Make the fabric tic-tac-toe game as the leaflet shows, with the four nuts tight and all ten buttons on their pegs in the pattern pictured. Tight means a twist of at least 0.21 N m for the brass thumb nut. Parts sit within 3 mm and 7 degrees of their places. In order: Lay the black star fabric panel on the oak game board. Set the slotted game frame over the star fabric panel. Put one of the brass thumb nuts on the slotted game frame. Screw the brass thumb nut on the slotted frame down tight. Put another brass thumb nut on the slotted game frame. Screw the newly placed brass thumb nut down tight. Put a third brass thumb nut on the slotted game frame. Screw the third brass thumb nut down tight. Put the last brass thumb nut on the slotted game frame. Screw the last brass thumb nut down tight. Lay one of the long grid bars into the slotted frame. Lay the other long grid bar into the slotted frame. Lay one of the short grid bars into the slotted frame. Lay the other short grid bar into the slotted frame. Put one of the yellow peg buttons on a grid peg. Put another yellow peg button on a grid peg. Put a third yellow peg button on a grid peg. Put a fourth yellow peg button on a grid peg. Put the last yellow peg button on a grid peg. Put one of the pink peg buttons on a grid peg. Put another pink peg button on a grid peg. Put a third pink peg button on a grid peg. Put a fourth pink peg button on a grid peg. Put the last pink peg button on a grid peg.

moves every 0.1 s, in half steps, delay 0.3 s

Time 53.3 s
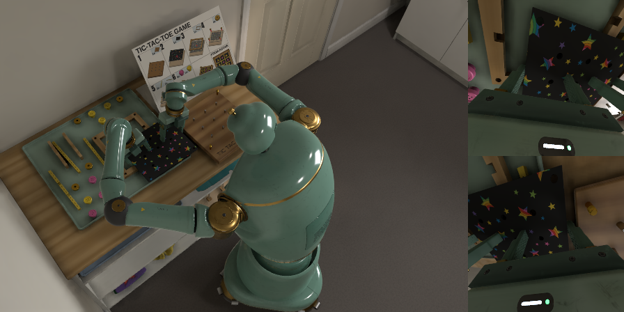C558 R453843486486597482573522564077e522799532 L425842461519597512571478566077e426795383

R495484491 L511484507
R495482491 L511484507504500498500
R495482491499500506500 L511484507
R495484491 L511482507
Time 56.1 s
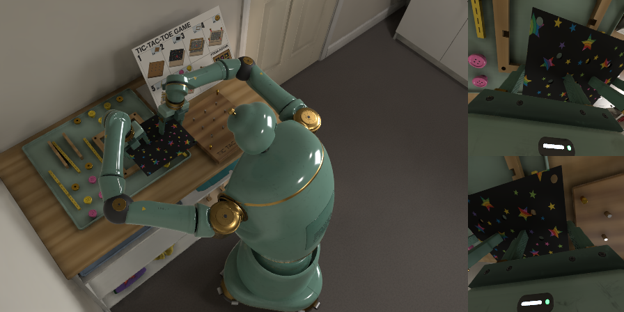C558 R453831486483597485573523565077e523792531 L425830461517597515572477566077e427789382

R508500501 L524498515
R510500501 L524498515
R510498501 L524498515
R510498501 L526498515
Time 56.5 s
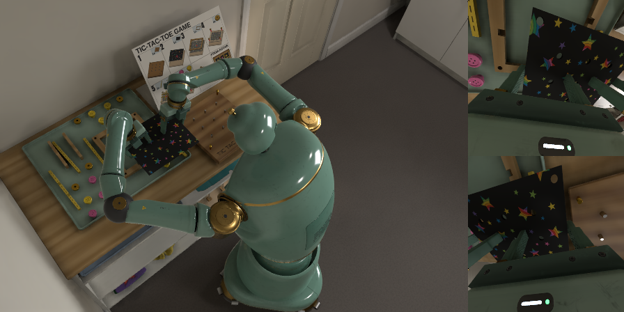C558 R455831487483597485572523565077e524792533 L427830462517597515572477566077e427788383

R512498501 L526498515
R512498503498498502500 L526498517
R512498503 L524498517
R510498503 L524498515
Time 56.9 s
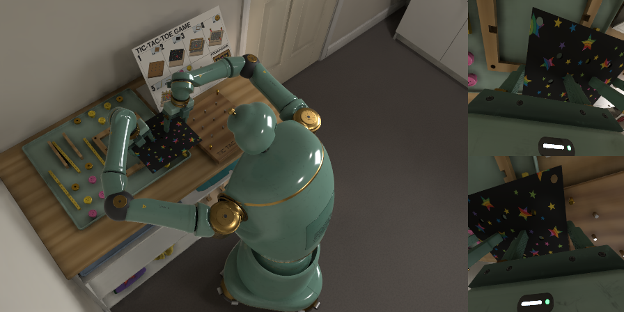C558 R458831489483597485572523565077e527792535 L430831464517597515572477566077e427788384

R510500503498498504500 L524498515
R512500503 L524498515
R512500503 L524498515
R512498503498498502500 L524498515
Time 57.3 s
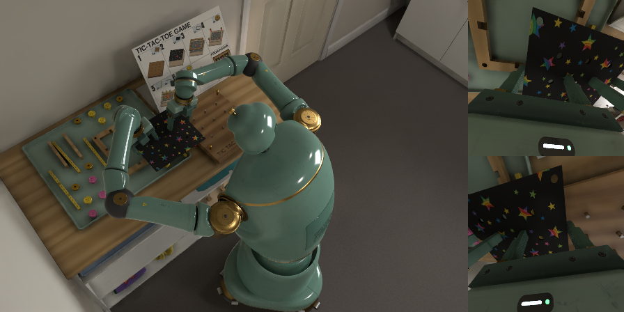C558 R461831491483597485572523565077e530792538 L433831466517597515572477566077e427788386

R512498503 L525498513502498496500
R512496503 L525498513
R512498503 L524498515
R512498503 L524498515
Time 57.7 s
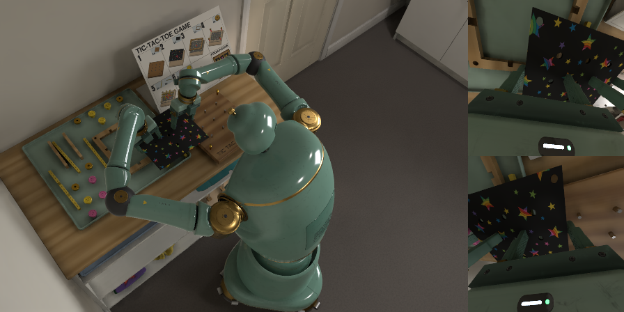C558 R464831494483597484572523566077e533793540 L436831468517597516572477566077e427787388

R512498503 L524498515
R512498503 L524498515
R512498503 L524498515
R512498503 L524498515
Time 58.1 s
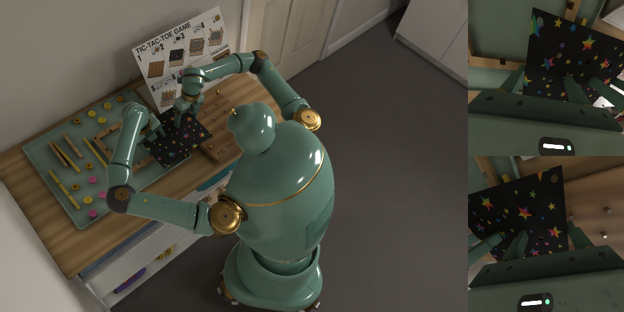C558 R467831496483597484572523566077e536793542 L439831470517597516571477566076e428787390

R512498503 L522498515
R510500503498498504500 L522498515
R512500503 L525498513502498498500
R512500503 L527498513
